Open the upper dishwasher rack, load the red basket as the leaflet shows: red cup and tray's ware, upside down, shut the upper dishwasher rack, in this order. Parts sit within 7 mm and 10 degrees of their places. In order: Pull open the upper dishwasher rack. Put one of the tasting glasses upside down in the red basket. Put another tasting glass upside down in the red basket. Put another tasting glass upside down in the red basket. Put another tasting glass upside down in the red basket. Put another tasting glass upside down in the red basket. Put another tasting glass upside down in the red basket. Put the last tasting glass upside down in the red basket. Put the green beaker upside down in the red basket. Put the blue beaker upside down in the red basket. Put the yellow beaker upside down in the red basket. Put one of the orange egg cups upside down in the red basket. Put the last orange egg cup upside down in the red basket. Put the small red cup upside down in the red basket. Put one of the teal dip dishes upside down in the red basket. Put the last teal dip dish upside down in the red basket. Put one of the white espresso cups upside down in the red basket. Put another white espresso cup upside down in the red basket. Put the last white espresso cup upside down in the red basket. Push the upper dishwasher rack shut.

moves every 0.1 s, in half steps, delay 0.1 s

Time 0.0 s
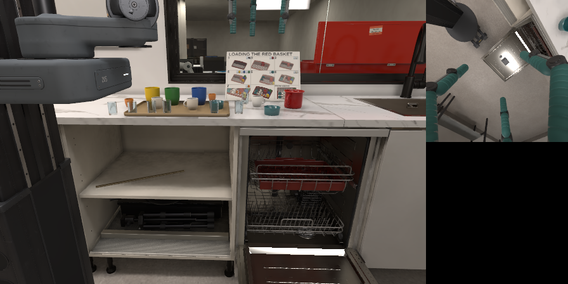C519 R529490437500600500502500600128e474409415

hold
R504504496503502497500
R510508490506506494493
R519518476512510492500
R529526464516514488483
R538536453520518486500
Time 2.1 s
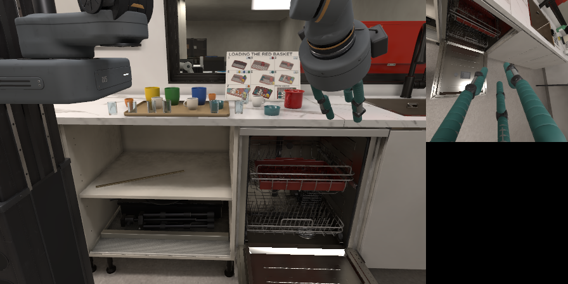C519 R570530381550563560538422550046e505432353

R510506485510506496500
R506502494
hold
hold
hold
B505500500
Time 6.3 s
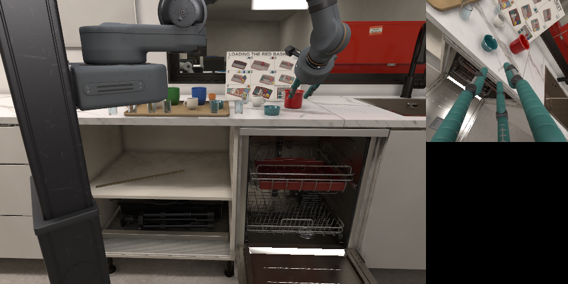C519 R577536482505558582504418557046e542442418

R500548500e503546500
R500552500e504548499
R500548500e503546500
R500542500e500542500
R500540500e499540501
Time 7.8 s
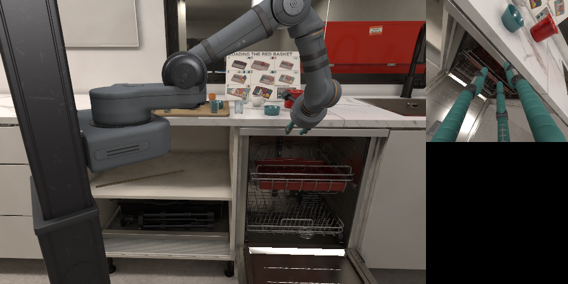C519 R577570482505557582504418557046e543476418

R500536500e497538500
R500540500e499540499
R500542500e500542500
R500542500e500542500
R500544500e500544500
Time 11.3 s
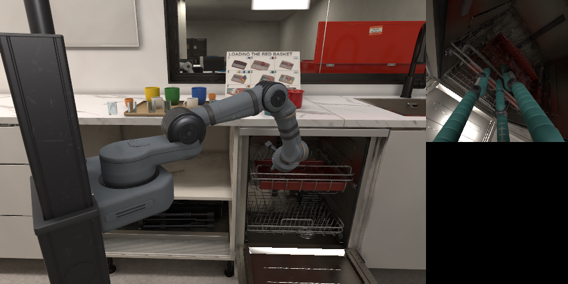C519 R573627520503558582503418558032e543533447

hold
R501502501500500500500
hold
hold
hold
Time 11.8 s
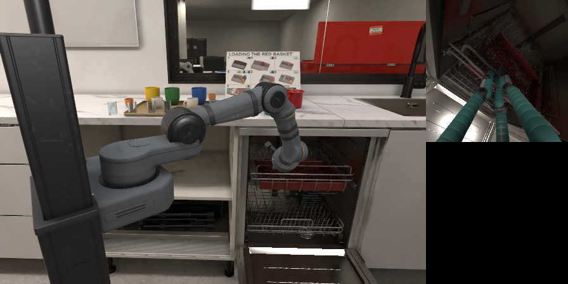C519 R573627521503557582502418557013e543534448

hold
hold
hold
R499502487
R498502472
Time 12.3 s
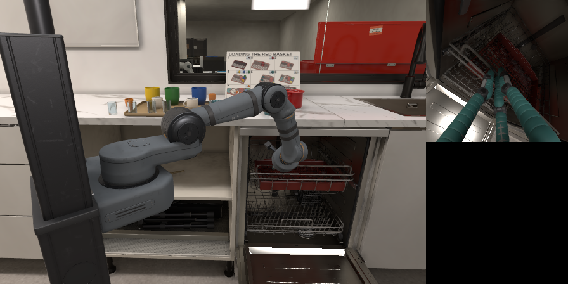C519 R573627521503557582502418557012e543534448

R497502448
R496502429
R495502411
R496502399
R494502395
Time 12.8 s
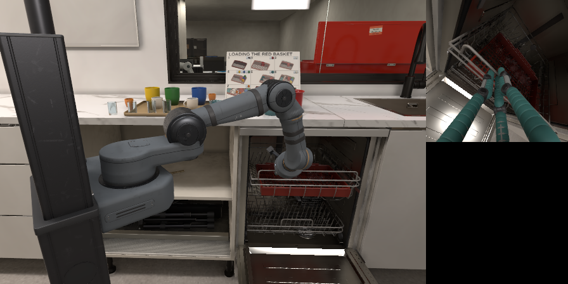C519 R573627504503557582502418557012e546531438

R494502395
R494502395
R494502395
R494502395
R493502397
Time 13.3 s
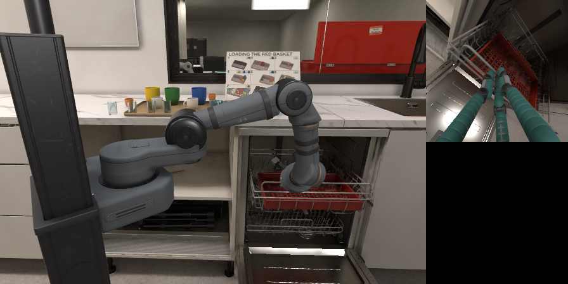C519 R572627477503557582502418557012e551529417

R493502394
R493502394
R491502395
R493502397
R491502395
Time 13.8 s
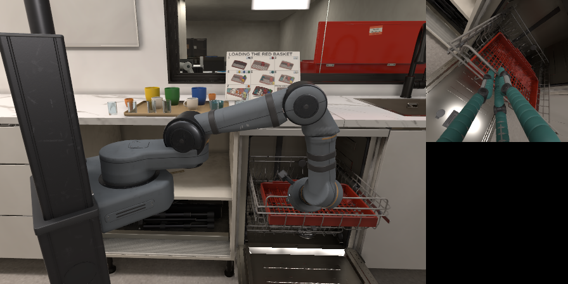C519 R571627449503557582502418557012e551528394

R491502395
R491502398
R490502402
R491502415
R491502429
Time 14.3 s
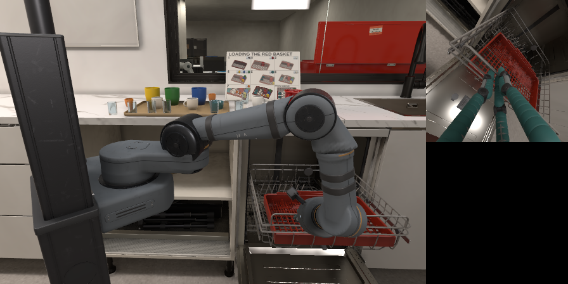C519 R570627423502557582502418557012e548530372

R491502447
R491502464
R493502479
R493502487
hold
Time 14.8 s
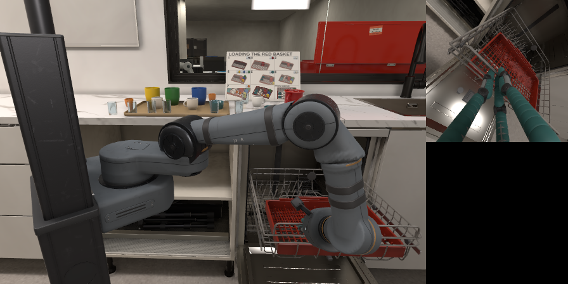C519 R570627413502557582502418557012e545531363

hold
hold
R494502497499502499522
hold
hold
hold
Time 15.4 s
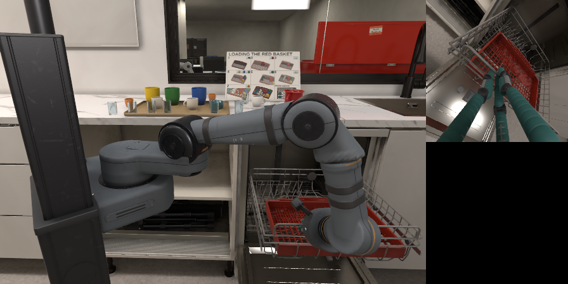C519 R570627412503557582502418557012e545531363

hold
hold
hold
hold
R499496496
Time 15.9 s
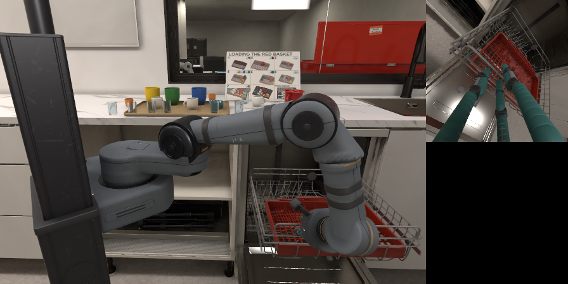C519 R569627412503558582502418558034e545531362

R499492487
R499484476
R498474463
R498472463
R498480472
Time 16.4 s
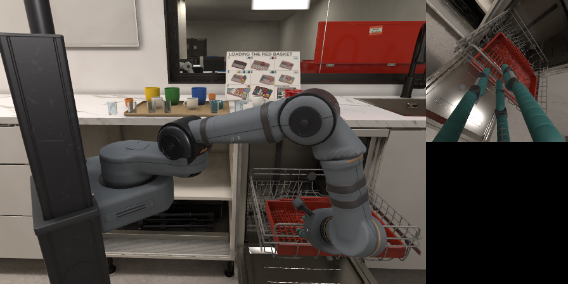C519 R569623406504558581502418558034e543528359

R499490484
R500496494
hold
hold
hold
R493492507501500501500
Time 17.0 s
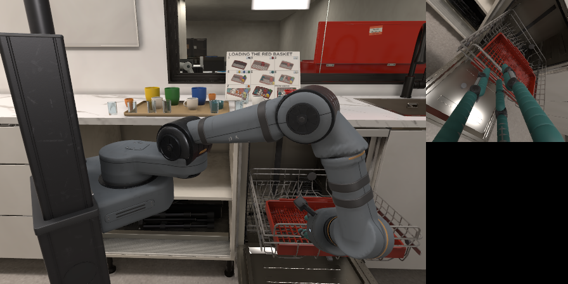C519 R569621403503558582502418558034e541526357

R484482515
R471466530500500503500
R458452546501500504500
R445438561501500507500
R436430569503502511500
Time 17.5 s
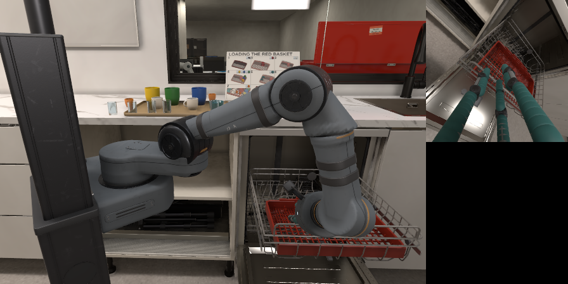C519 R561612411503557582504418557034e538518361

R430426575505502517500
R427426577507502521504
R426426579508502528500
R424426580508504534511
R423428581509504541500
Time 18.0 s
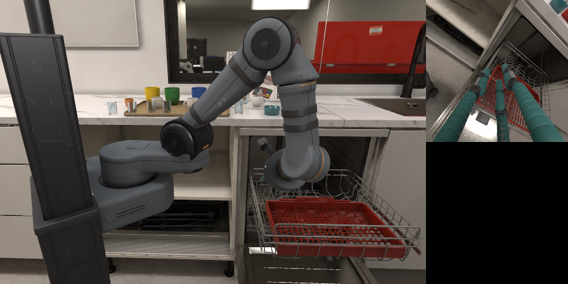C519 R542592431496555584522419554034e527498376

R421430583509504550518
R421434583507504557500
R420436584505506564513
R419438586504504571500
R417442587501502574515
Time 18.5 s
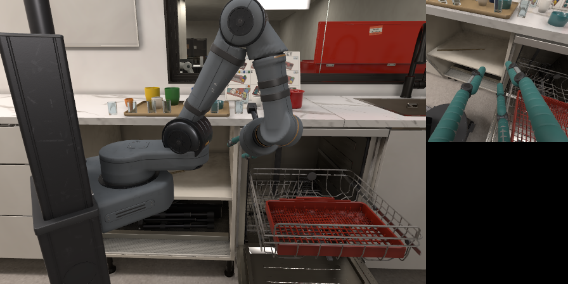C519 R520574453476544586563439548060e516487393

R418446588497500578500e492500576
R418448591494500578515e492504585
R418450594491498575500e491506586
R418452591487494570516e486506587
R421454591487492562500e478504587
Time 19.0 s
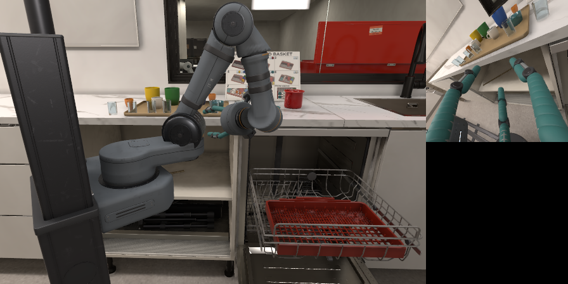C519 R498559477452525584586498550081e512486414

R423454593487492553500e465502588
R424454594488492545500e445500588
R424454594489494538500e430500583
R427452594492496530500e415498576
R430452592494496520500e408496566
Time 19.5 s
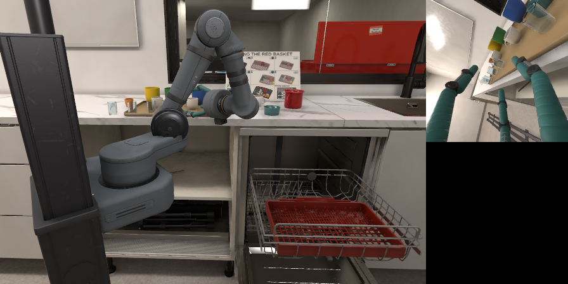C519 R477547503438511578574541553091e499486438

R434456582495496513500e418492550
R444462569500498508500e434492535
R462472550501502504500
R478484532500502503500
R491492514
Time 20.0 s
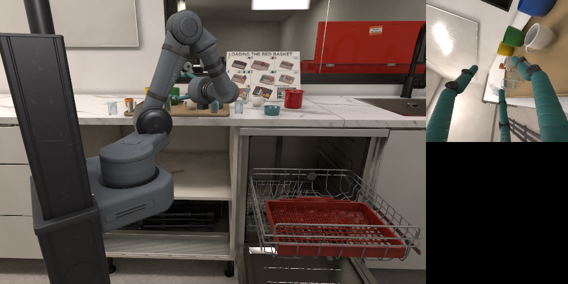C519 R462537522435507576568550554091e479484450

R498498504
hold
hold
R497506503
R493510504501500499489
